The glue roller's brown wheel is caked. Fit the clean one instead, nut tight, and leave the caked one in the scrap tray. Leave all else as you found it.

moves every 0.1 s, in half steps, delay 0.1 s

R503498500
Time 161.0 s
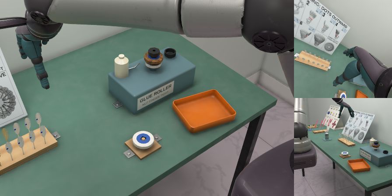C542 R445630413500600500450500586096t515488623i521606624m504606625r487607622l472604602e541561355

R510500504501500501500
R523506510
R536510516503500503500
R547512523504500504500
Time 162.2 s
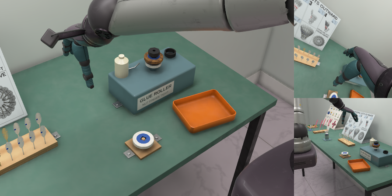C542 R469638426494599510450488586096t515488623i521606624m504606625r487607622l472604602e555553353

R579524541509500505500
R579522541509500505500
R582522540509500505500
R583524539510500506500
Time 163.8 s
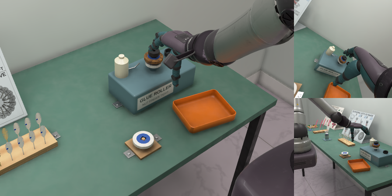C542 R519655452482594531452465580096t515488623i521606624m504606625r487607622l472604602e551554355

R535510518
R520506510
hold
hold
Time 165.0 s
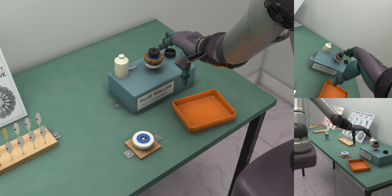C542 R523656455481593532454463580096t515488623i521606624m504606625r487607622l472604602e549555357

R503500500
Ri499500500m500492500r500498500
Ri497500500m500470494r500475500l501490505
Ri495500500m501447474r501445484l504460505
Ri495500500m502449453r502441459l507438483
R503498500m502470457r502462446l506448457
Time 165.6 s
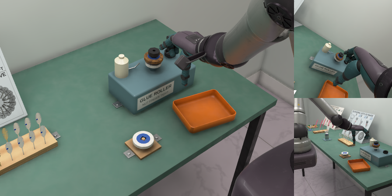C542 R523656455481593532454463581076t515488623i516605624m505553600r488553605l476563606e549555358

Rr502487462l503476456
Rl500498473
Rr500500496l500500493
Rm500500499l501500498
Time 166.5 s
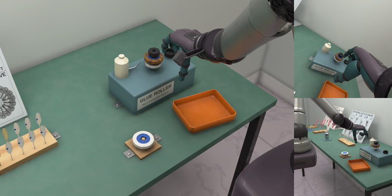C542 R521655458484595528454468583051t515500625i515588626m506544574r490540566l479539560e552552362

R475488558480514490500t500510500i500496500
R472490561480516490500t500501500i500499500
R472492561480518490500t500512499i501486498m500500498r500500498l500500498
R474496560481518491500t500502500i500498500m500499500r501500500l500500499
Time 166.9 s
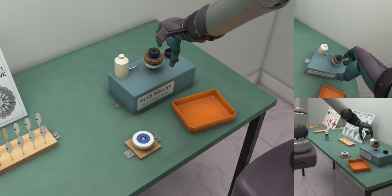C542 R517654468492598518460481590039t515509625i515581626m506544574r490540566l479539560e560548378

R476502557480518493500t500502500m500500501r500500501l500500501
R478508552480516496500t500499500m500500501r500500501l500500501
R481512545480516496500i500503500
R485512535484512497500
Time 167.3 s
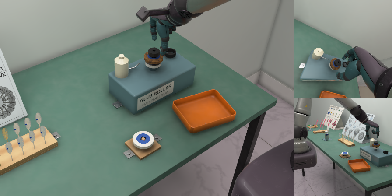C542 R512655477498600506470494595034t515513625i515579626m506543574r490540566l479539560e562550392

R493508520491508498500
hold
R501500501
hold
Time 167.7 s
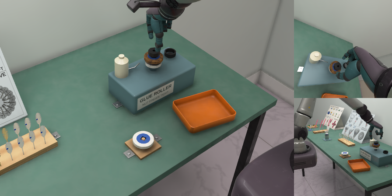C542 R511656481500600501474499597034t515513625i515580626m506543574r490540566l479539560e561552396

hold
R501504499t500505500i500495500
R503508500
R501514501t500501500i500499500
R501518501t500510499i501491499m500500499r500500499l500500499
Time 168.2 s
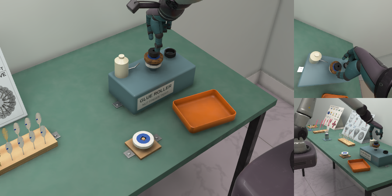C542 R511657481500600501474499597028t515517625i515576626m506543574r490540566l479539560e560552396

R501520499t499500500i500499500m500500501r500501500l501500500
R501522499t500509499i500491499m500500499r500500499l500500499
R504520498t500497500i499503500m500500501r500500501l500500501
R504520498497502500500
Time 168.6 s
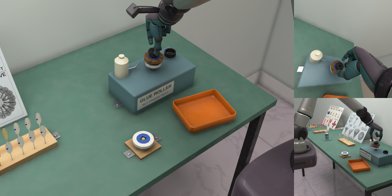C542 R510661481500600501474499597020t515522624i515571625m506543574r490540566l479539559e558554397

R504518498
R503514500
R503508500
hold
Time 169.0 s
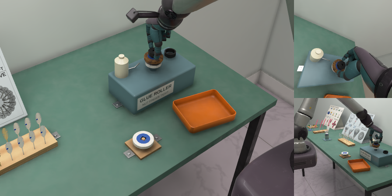C542 R511664481500600499475501597026t515519624i515575625m506543575r490540567l478539560e557555398

hold
hold
Rt500505500i500496500
hold
Rt500505500i500496500
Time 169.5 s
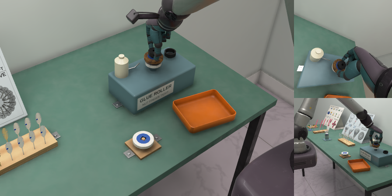C542 R511664481500600499475501597021t515522624i515572625m506543575r490540567l478539560e557555398

Rt500504500i500496500
Rt500504500i500496500
Rt500501500i500501500
Rt500503499i500496499m500500499r500500499l501500499
Rt500508498i501491498m500500497r500500497l501500497
Rt501512497i502487497
Rm500500497r500500497l501500497
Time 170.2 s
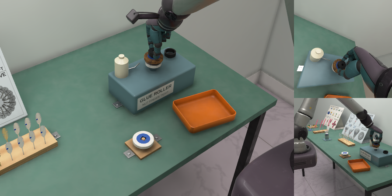C542 R511664481500600499475501597016t515526624i516569625m506543572r490540564l479539557e557555398

R501498499t501512497i501488497m500500497r500500497l501500497
Rm500500497r500500497
Rm500500497r500500497l500500498
Rm500500497r500500497l500500498
hold
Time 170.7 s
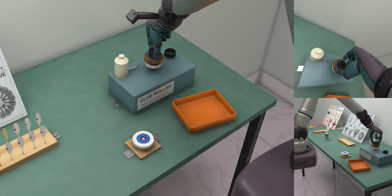C542 R511664481500600499475501597016t515526624i515569625m506544567r490540559l479539554e556555398

Rm500500497r500501497l500501498
hold
Rm500500497
hold
Rm500501498r499501499l500501499
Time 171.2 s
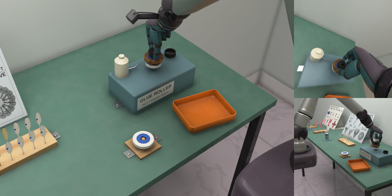C542 R511664481500600499475501597016t515526624i515569625m506544563r490541557l479540552e556555398

hold
hold
Rm500501500r500502499l500501499
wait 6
R503498500500494500500
R503498500500484500500
R503498500501474501500
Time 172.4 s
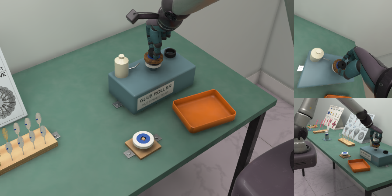C542 R511664481500600499473501596016t515526624i515569625m506545563r490543556l478542550e558555399

R503498500501470501500
R501498499501470501500
R501498499500472500500
R501498499500474500500t497511497
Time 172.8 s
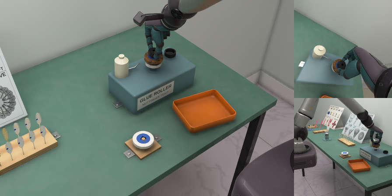C542 R511664481500600500457500590016t518526624i515569625m506545563r490543556l478542550e565554405

R501498499500474500500
R501498499499474501500
R501498499499474501500
R501498499499474501500t494511497
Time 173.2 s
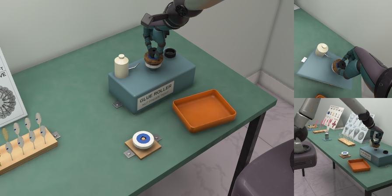C542 R511664481500600500444500583016t519526624i514569625m506545563r490543556l478542550e573554411

R501498499500474500500
R503498500500500500500
hold
R503498500
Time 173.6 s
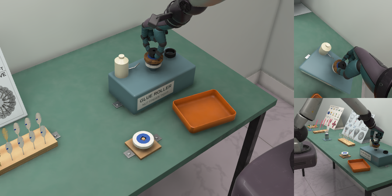C542 R510664480500600500437500578015t518527624i515568625m506545563r490543556l478542550e576555413

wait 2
R503498500t495509498
Rt498504499i501495499
Rt500499500i500501500
Rt500498500i500503500
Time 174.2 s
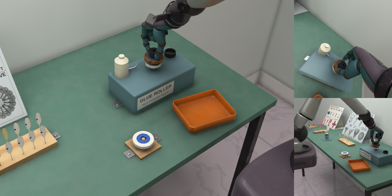C542 R510664480500600500439500580017t517526624i515569625m506545563r490543556l478542550e575554412

Rt500496500i500505500
Rt499496500
Ri500502500
Rt499497500i500501500m500499505r500498504l500498504
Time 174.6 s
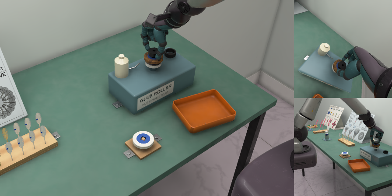C542 R510664481500600500439500579023t517521624i515574625m506545563r490543556l478542550e575554412

Rt499497500i500501500m500498507r500499504l500499503
Rm500498507r500498507l501498506
Ri500501501m500500506l501499502
Rm500500504r500500504l500500502
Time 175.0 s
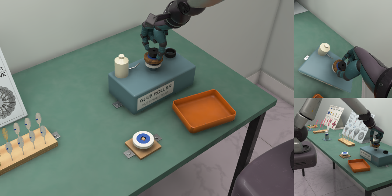C542 R510664481500600500439500579025t516519624i515575625m506543571r490541563l479540556e575555412

Rt499499500m500500503r500500502l500500502
Rr500500502
hold
Rr500500502l500500502
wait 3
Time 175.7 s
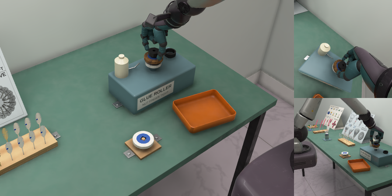C542 R510664480500600500439500579026t515518624i515575626m506543574r490541566l478540559e575555412

hold
hold
R503500497
hold
hold
R501498499
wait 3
R503498500500502500500
R503498500500504500500
R503498503
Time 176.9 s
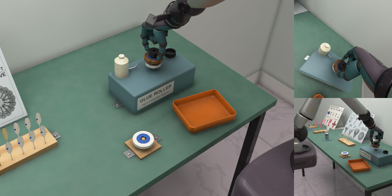C542 R510664480500600500440500580026t515518624i515575626m506543574r490541566l478540559e575554412

hold
hold
hold
hold
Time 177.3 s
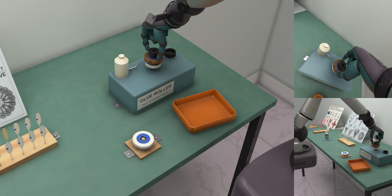C542 R511664481500600500441500580026t515518624i515575626m506543574r490541566l478540559e574554412

R504498498
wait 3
Rt500504501i500493500
hold
Rt500504500i500493499
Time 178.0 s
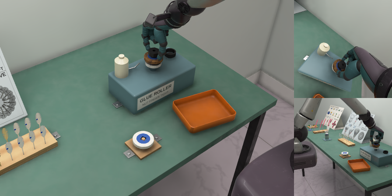C542 R511664481500600500441500580022t515520625i515571626m506543574r490541566l478540559e574554412

Rt500505500i500498500
Rt500505500
Rt500505500
Rt500502499i501495499
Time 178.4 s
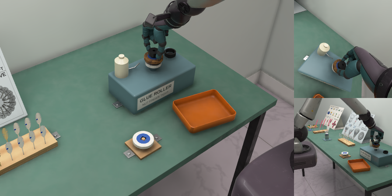C542 R511664481500600500441500580017t515525625i515571626m506543574r490541566l478540559e574554412

Rt501511497i502485496m500500499r500500498l501500499
Rt501520494i503477493m500500497r500500497l501500497
Rt502525492i504473491
R503498500m500500497r500500497
Rt502526491i504472490m500500497r500500497l500500498
Ri504472490m500500497l500500498
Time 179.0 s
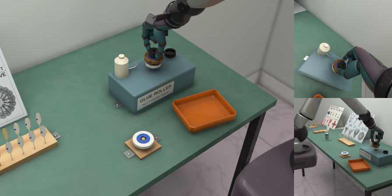C542 R511664481500600500441500580014t515526624i515568625m507543570r490541563l479540556e574554412

Rt502527491m500500497r500500497l500501498
Rm500500497l500501498
R503498500m500500497r500501497l500501498
hold
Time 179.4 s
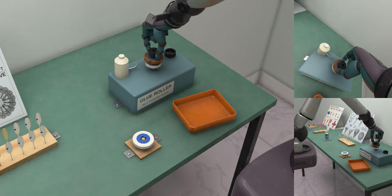C542 R510664481500600500440500580014t515526624i515568625m507543566r490541560l479541554e574554412

Rm500501498r500501497l500501498
hold
hold
Rm500501499r499501499
hold
hold
R501498499
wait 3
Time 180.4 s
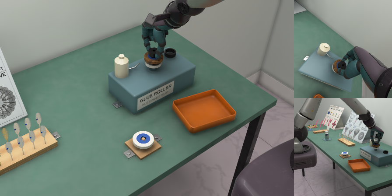C542 R510664481500600500441500580015t515526624i515568625m507545563r490542556l478542551e574554412

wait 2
R503498500500498500500
R503498500500490500500
R503498500500482500500
R503498500500476500500
R501498499499474501500
